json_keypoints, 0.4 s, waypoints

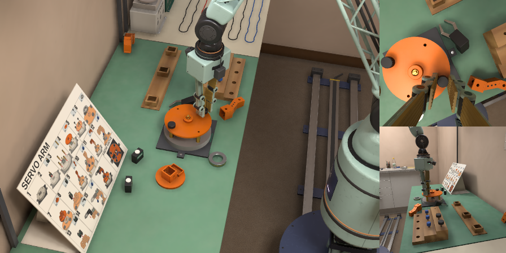R 603 -74 102, 1 -2 -100, -56 -83 1, 24. Base. Camera 420 1253 1339, 12 -70 -71, -98 -21 4
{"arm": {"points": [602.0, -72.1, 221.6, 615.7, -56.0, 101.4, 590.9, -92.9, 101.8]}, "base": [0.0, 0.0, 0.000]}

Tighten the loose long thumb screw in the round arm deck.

{"arm": {"points": [602.1, -73.8, 221.5, 620.4, -68.9, 101.8, 587.7, -80.0, 101.3]}}
